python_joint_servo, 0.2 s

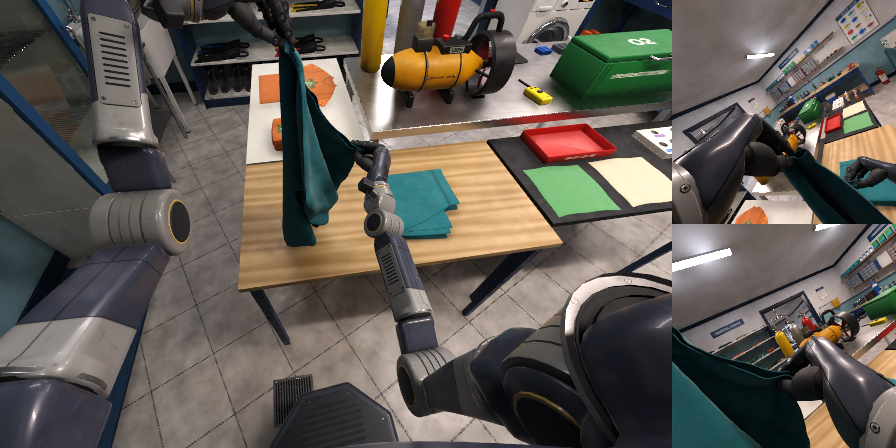R joints -20 14 22 80 35 8 24, 655 -201 1151, 89 43 -11, 44 -79 43, 0, tips 14 40 125, 22 51 126, 4 51 126, -13 47 122, -27 49 109. L joints -5 81 -1 48 63 -82 -45, 636 -60 1415, 19 -56 -80, -26 76 -60, 0, tips 14 -40 125, 22 -52 126, 3 -50 126, -12 -47 122, -28 -49 109. Torso joints 749. Base. Camera 92 -31 1603, 59 -12 -80, -22 -98 -1
right.servo_j([-0.342, 0.250, 0.383, 1.393, 0.606, 0.146, 0.422])
right.gripper.move(0.000)
right.move_thumb(0.014, 0.040, 0.125)
right.move_index(0.022, 0.051, 0.126)
right.move_middle(0.004, 0.051, 0.126)
right.move_ring(-0.013, 0.047, 0.122)
right.move_little(-0.027, 0.049, 0.109)
left.servo_j([-0.085, 1.414, -0.021, 0.839, 1.106, -1.433, -0.783])
left.gripper.move(0.000)
left.move_thumb(0.014, -0.040, 0.125)
left.move_index(0.022, -0.052, 0.126)
left.move_middle(0.003, -0.050, 0.126)
left.move_ring(-0.012, -0.047, 0.122)
left.move_little(-0.028, -0.049, 0.109)
torso.move(0.749)
base.move(0.000, 0.000, 0.000)

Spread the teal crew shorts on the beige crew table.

right.servo_j([-0.009, 0.251, 0.040, 1.397, 0.406, 0.109, 0.648])
right.move_thumb(0.019, 0.075, 0.108)
right.move_index(0.019, 0.030, 0.116)
right.move_middle(0.005, 0.041, 0.121)
left.servo_j([-0.080, 1.404, -0.018, 0.855, 1.114, -1.448, -0.784])
left.move_thumb(0.019, -0.075, 0.108)
left.move_index(0.019, -0.032, 0.117)
left.move_middle(0.005, -0.041, 0.121)
left.move_little(-0.027, -0.049, 0.109)
